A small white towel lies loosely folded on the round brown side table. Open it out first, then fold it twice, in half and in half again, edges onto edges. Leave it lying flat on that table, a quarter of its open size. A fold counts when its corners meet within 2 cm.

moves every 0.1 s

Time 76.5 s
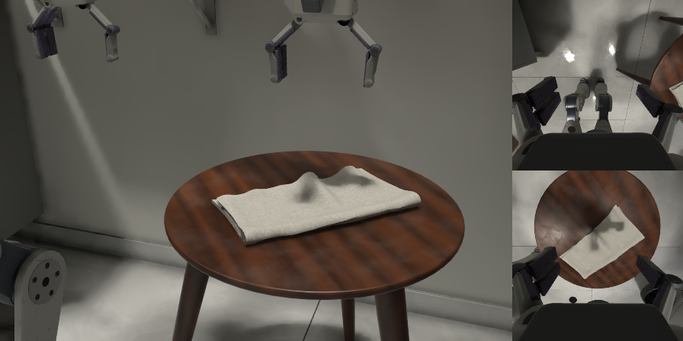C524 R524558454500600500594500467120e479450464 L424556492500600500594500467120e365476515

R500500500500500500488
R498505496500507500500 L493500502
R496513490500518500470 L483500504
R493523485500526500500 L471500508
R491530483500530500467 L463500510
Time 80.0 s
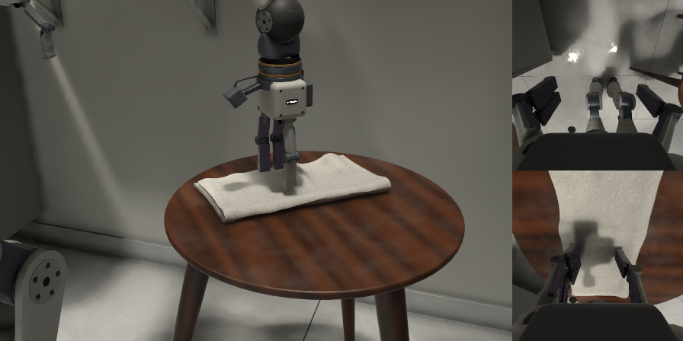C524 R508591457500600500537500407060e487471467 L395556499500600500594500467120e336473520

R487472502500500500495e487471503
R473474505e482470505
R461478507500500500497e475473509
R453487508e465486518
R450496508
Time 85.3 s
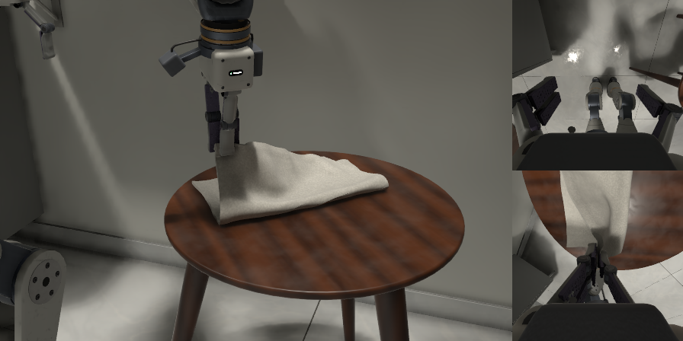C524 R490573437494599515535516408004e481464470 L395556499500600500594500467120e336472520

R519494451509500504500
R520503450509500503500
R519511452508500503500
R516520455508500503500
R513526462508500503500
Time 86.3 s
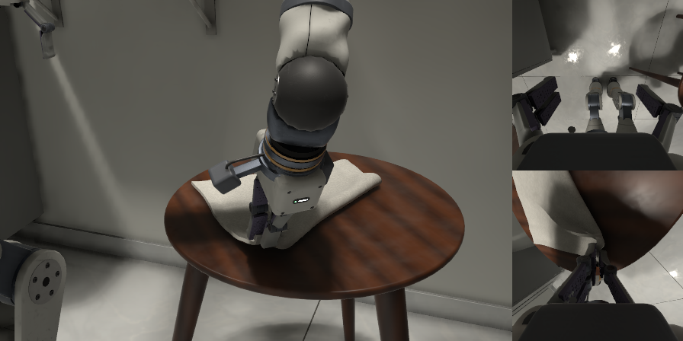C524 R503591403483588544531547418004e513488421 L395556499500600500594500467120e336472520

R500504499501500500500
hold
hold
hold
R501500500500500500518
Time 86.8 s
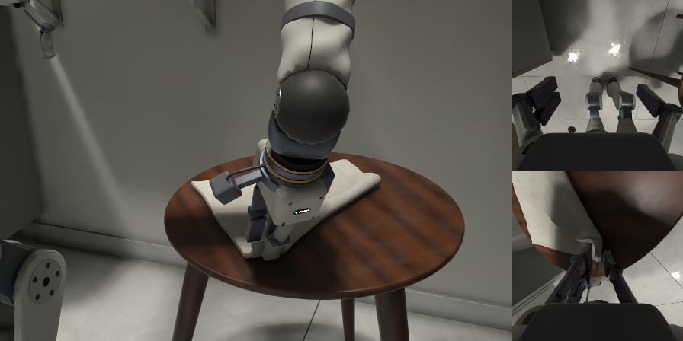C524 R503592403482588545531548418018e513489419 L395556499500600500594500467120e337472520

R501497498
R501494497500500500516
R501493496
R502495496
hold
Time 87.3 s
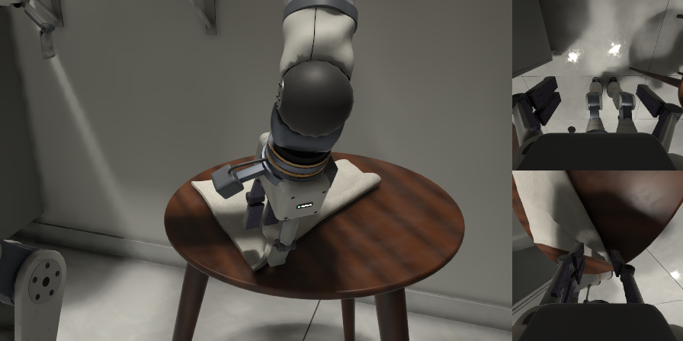C524 R504590401482588545532548418045e513488420 L395556499500600500594500467120e337472520

hold
hold
R502491495500500500503
R503484493499499499500
R503483506497496497500e497492525
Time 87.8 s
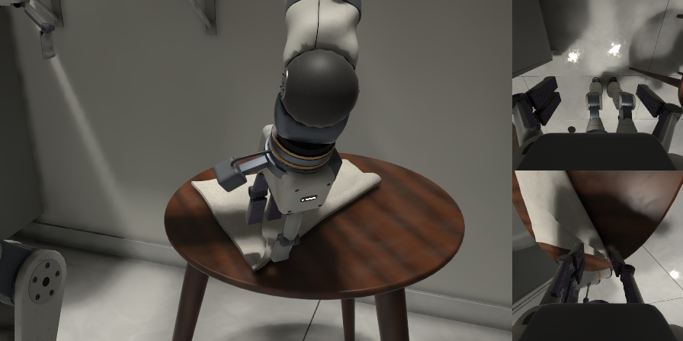C524 R505586400483588544532547418045e513487421 L395556499500600500594500467120e337472520

R503487523494492495504e492488544
R504490540491489494500e484484560
R505492551490488494500
R506494559490488494500
R506496562491488493500
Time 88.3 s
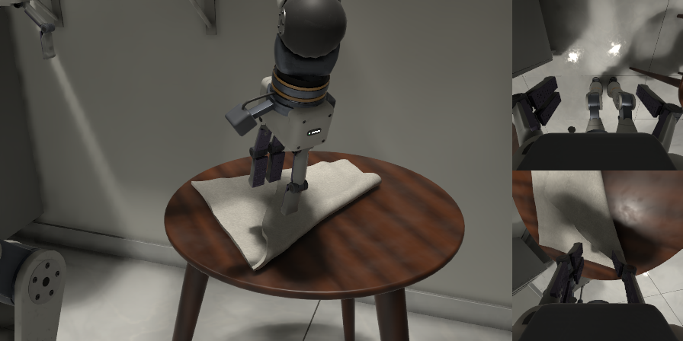C524 R507581420486595527551531420049e503478450 L395556499500600500594500467120e337472520

R506498564490488493500e454484556
R506499563490487493500e450487551
R506501560490487493500e450493542
R505502556491488493500e454500533
R504503548492489493500
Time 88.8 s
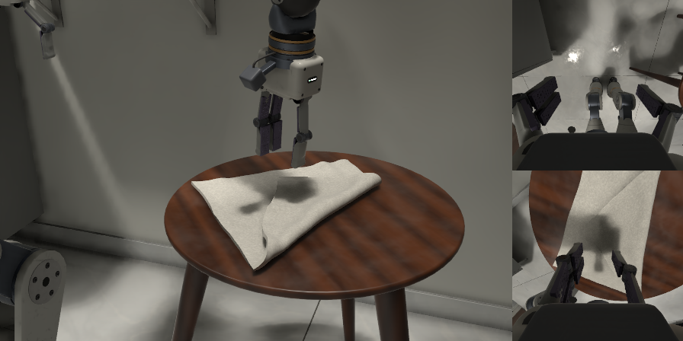C524 R510581452494600507571509430049e478472474 L395556499500600500594500467120e337472520

R503503537493490494500
R502502520496494496500
R500501507
hold
hold
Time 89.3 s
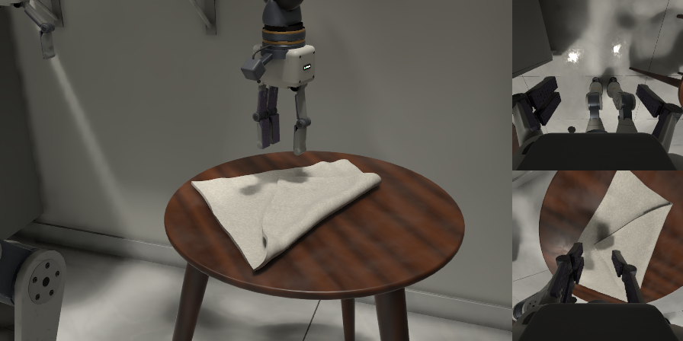C524 R510582462500600500577500436049e469474479 L395556499500600500594500467120e337472520

R498510502499500499500
R497520504497500497500
R497525503497500496500
R498524502497499497500
R499519500e496518502
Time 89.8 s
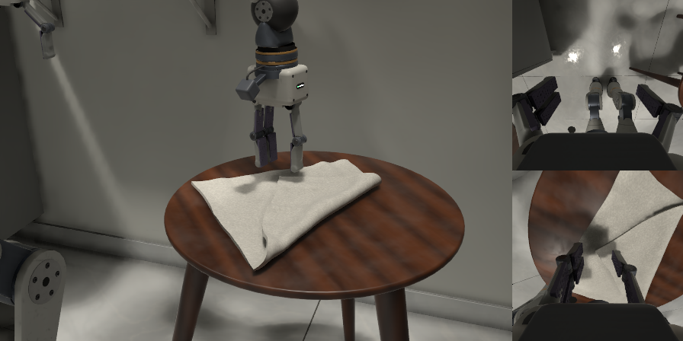C524 R509591463504600496577494437049e467481480 L395556499500600500594500467120e337472520

R499513500500500499500
R500507500
hold
hold
R500499500500500500490
hold
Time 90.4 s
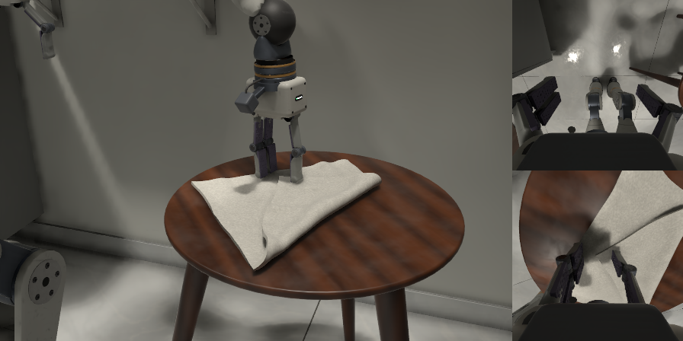C524 R509595463505600496577493437049e467485480 L395556499500600500594500467120e337472520

hold
hold
hold
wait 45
R500500500500500500490
R501500499500500500490
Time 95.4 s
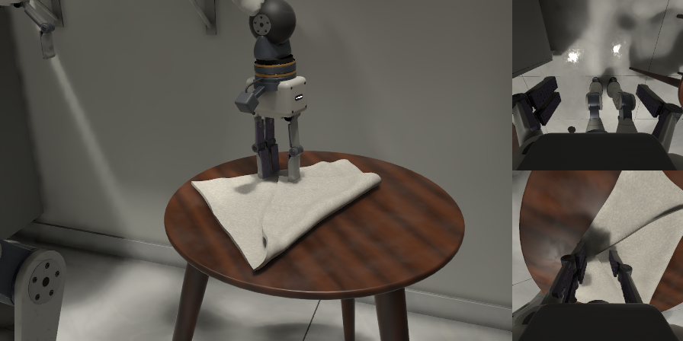C524 R509595463505600496577493437039e467484480 L395556499500600500594500467120e337472520

R503500498500500500490
R504500497
R504500497
R504501497500500500487
R504501497500500500480
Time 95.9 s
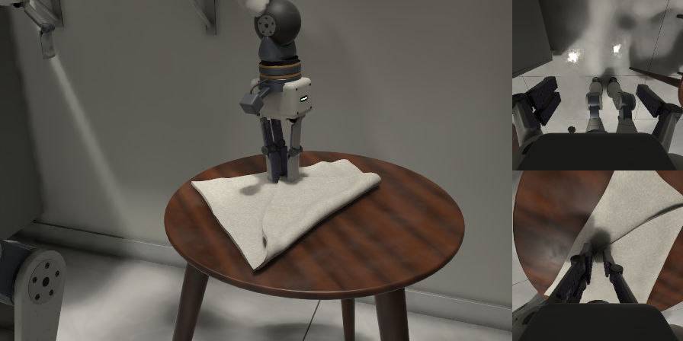C524 R511595461505600496577493437009e468485480 L395556499500600500594500467120e337472520

R503501497
R503500497500500500495
R504501497
R504501497
hold
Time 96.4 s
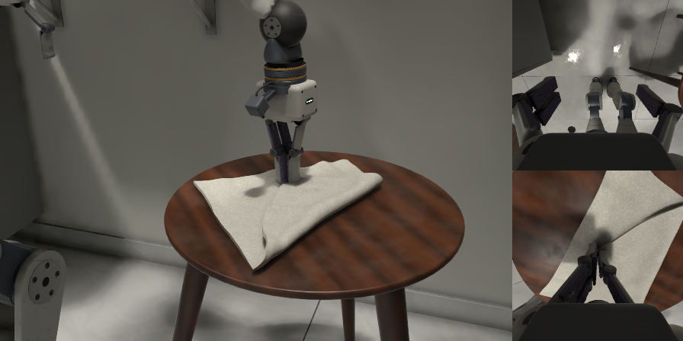C524 R513595460505600496577494437002e470486479 L395556499500600500594500467120e337472520

hold
hold
R501491499501500500500
R503482498503500501500
R506474495503500502500
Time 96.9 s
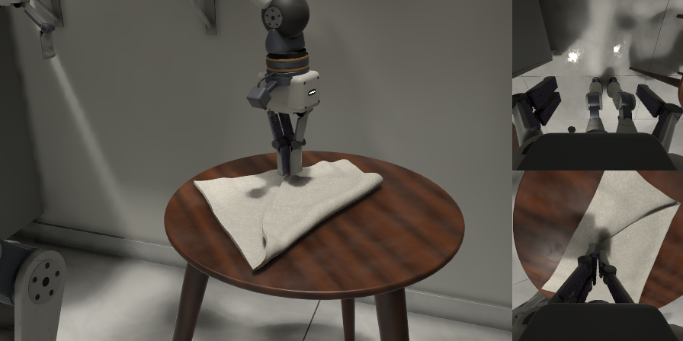C524 R514590459504600499577496437002e471482478 L395556499500600500594500467120e337472520

R510471491503499503500
R515468486504499503500e515479490
R520469482504500503500
R526472478504500503500
R532475474504500503500
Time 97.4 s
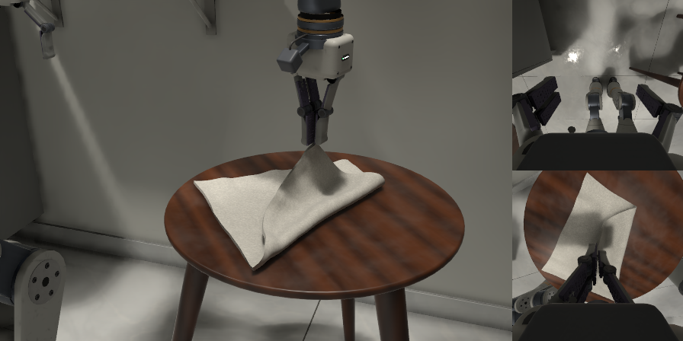C524 R524575451499600506578504437002e480471473 L395556499500600500594500467120e337472520

R536481470504500503500
R538487467504500503500e534503471
R539495467504500503500e535511468
R540502466504500502500e534518464
R539510467504500501500
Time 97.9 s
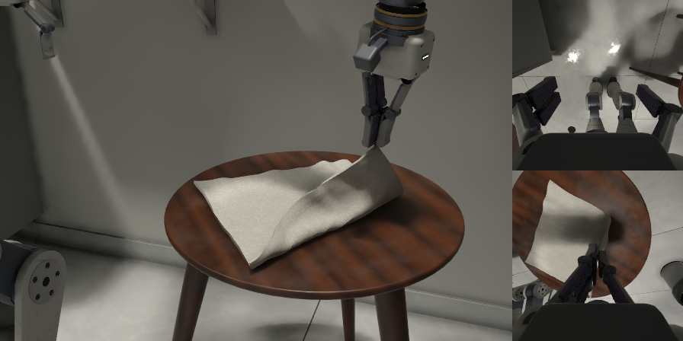C524 R544571434493599512577513438002e498474456 L395556499500600500594500467120e336473520

R535516471504500501500
R531523475505500501500
R527528478505500501500
R520530484504500501500
R514530489504500501500
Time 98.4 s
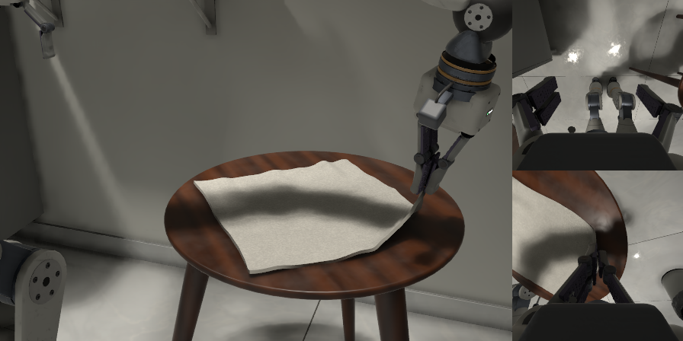C524 R558584423488597519577521440001e510491434 L395556499500600500594500467120e336473520

R509528494504500500500
R506523497504500500516
R503514499
hold
hold
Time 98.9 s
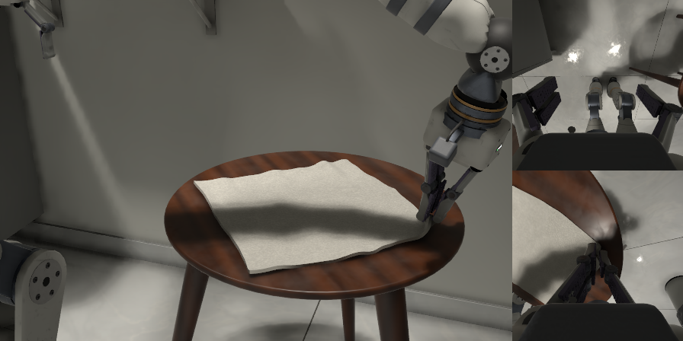C524 R560592421487597523577524441012e511503423 L395556499500600500594500467120e336473520

hold
hold
R500500500500500500519
R501498499
R502496498500500500516
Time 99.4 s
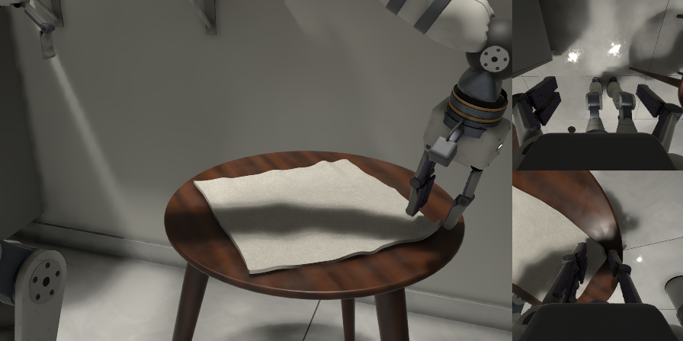C524 R560591421487597523577524441040e511502423 L395556499500600500594500467120e336473520

R503496498
R503497498
R502499498
hold
hold
hold
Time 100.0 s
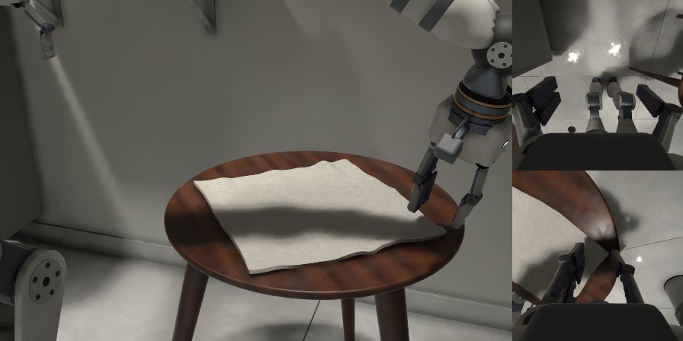C524 R561590420487597523577524441045e511502422 L395556499500600500594500467120e336473520

R505492496500500500503
R508485494500499500500
R505488496499491498500
R501496500497481495504
R498500504496475494500e498495520
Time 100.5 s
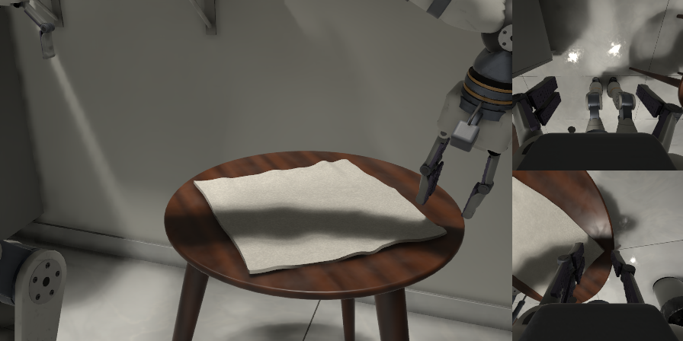C524 R563586419488597519585521451049e511500422 L395556499500600500594500467120e336473520

R497500504496473494500
R497500504495472493500
R497499504495471493500
R497499504495471493500
R497499503495472494500
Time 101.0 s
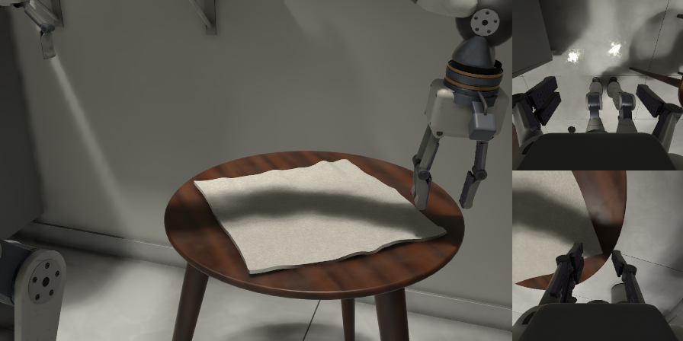C524 R561586421493600507600507498049e509495434 L395556499500600500594500467120e337472520

R497499503495473494500e494491522
R497500503496477495500
R498500502497486497500
R500500501499494499500
R500500500
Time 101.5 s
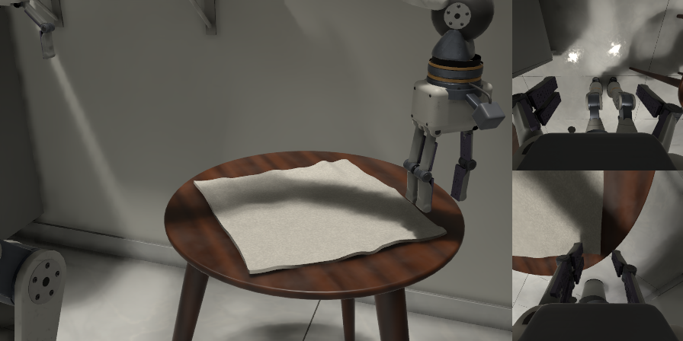C524 R560586422500600500595500531049e507491441 L395556499500600500594500467120e337472520

hold
R500503500
R502517501499501502500
R503530501499500504500
R502527500499500504500
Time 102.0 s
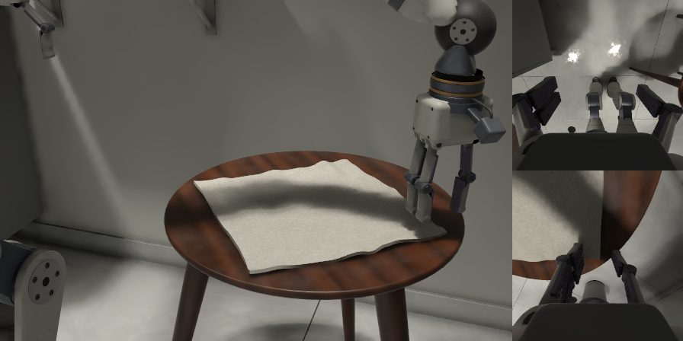C524 R561592422497600499595504531049e508499437 L395556499500600500594500467120e336472520

R501516499
hold
hold
hold
R500501500500500500491
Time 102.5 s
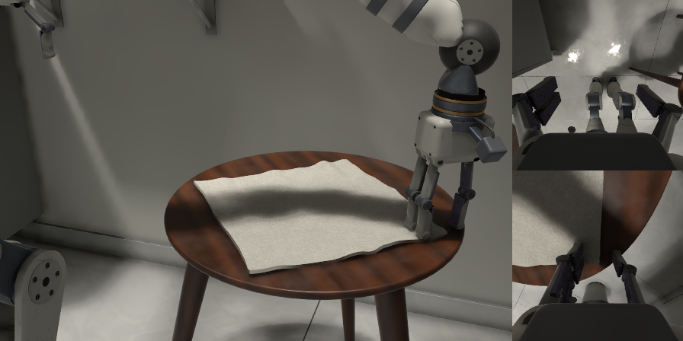C524 R561596422495600498595505530049e508503434 L395556499500600500594500467120e337472520

hold
hold
hold
hold
hold
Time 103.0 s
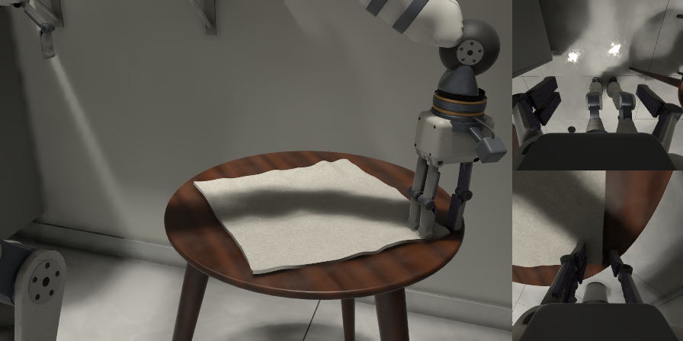C524 R561596422495600498595505530040e508504434 L395556499500600500594500467120e337472520

R500500500500500499492
R498500500
R497500499500500500492
R496501499
R496501498500500500490
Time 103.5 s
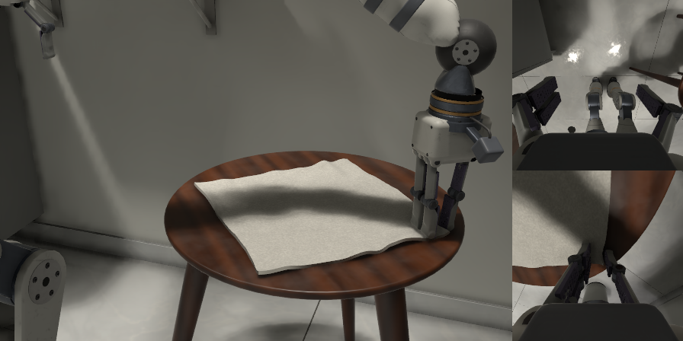C524 R560596422495600498595505530024e507502435 L395556499500600500594500467120e337472520

R495501498500500500490
R495501499500500500494
R495501499
R495501499500500500493
R495502498
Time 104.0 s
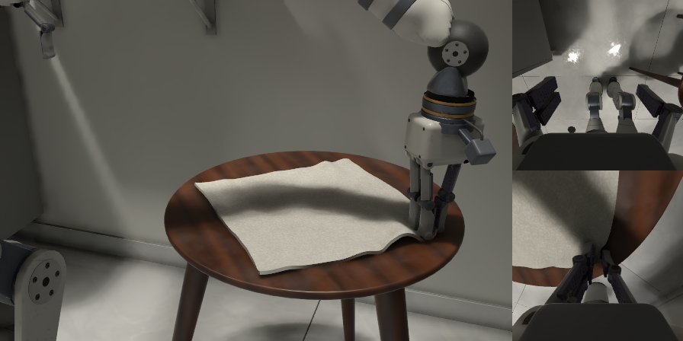C524 R558596421496600499595505530014e507500437 L395556499500600500594500467120e337472520

R496502499
hold
R499502500
hold
hold
R499502500500500500490
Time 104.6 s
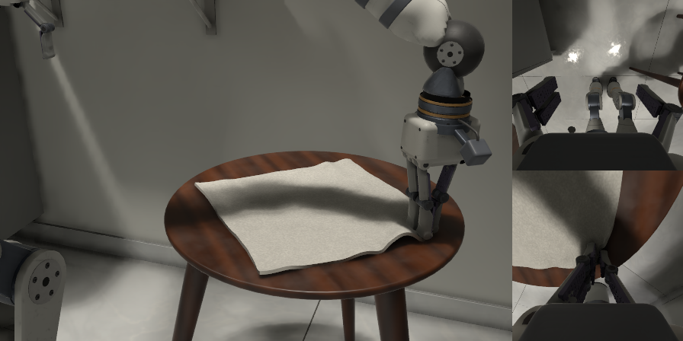C524 R557596421496600499595505531006e507499438 L395556499500600500594500467120e337472520

hold
hold
hold
R500502499e502499495
Re505492490
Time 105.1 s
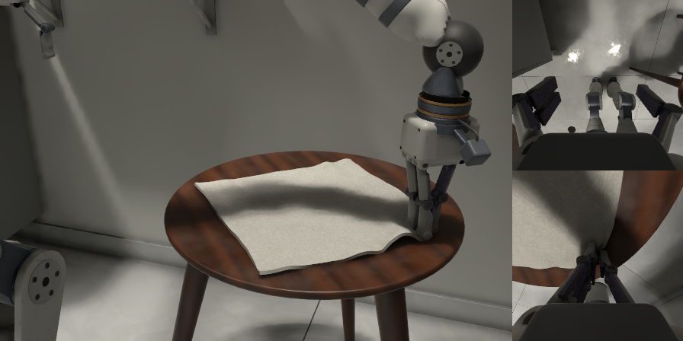C524 R556596420496600499595504531005e507499438 L395556499500600500594500467120e337472520

Re508488485
R500502500e508487483
Re507489482
Re507492481
Re506494481
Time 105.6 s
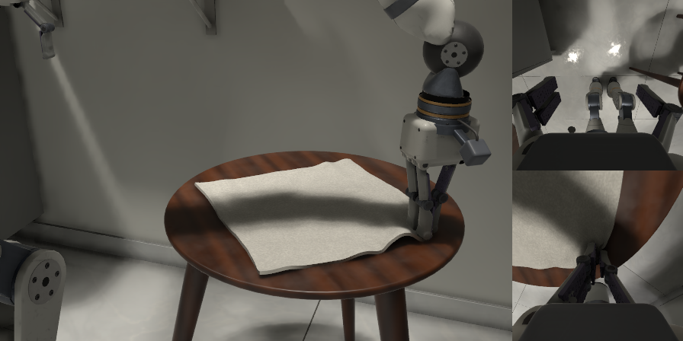C524 R557596420496600499595504531005e511492430 L395556499500600500594500467120e337472520

Re505496482
Re504497482
Re503497481
Re503499481
Re502500482
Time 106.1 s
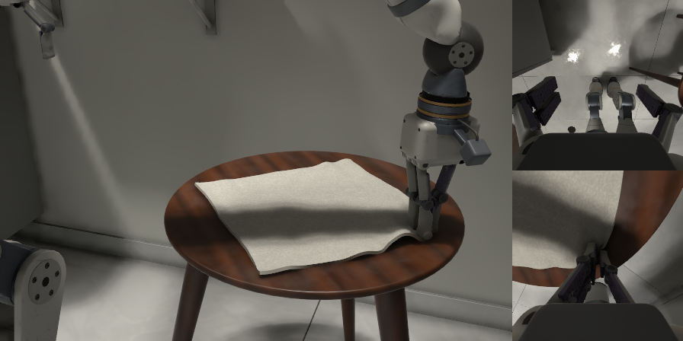C524 R557596421496600499595505531005e513489421 L395556499500600500594500467120e337472520

Re502502482
Re501503481
R500502500e500503482
Re500504484
Re500506484
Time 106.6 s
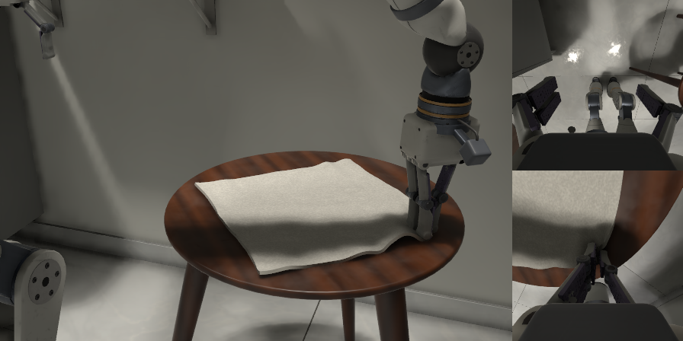C524 R557596421496600498595505531005e514490412 L395556499500600500594500467120e337472520

Re499506484
Re499507485
Re499507488
R500501499e498505488
R499493498501500499500
